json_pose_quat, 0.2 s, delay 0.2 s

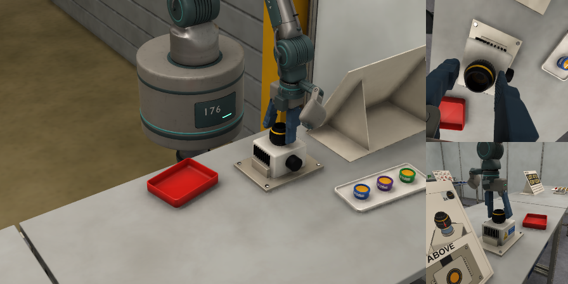R 514 18 113, 0 0 -100, 99 15 0, 69. Base. Camera 1738 -910 1082, -73 42 -54, 50 86 -1
{"arm": {"position": [0.514, 0.018, 0.113], "rotation": [0.002, -0.653, -0.757, -0.001], "gripper": 0.069}, "base": [0.000, 0.000, 0.000]}

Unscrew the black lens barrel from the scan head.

{"arm": {"position": [0.513, 0.009, 0.113], "rotation": [0.000, -0.756, -0.654, -0.001]}}
